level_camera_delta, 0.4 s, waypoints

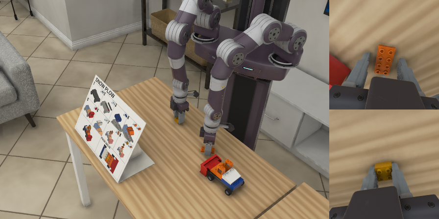R 89 1139 1316, 0 100 0, -54 0 84, 31. L 220 1144 1113, 0 100 0, 19 0 98, 56. Base. Camera 1159, 1 63 77, 100 -1 0

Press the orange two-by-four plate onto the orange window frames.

R501500500500500500488 L500500500500498500463 B499500500
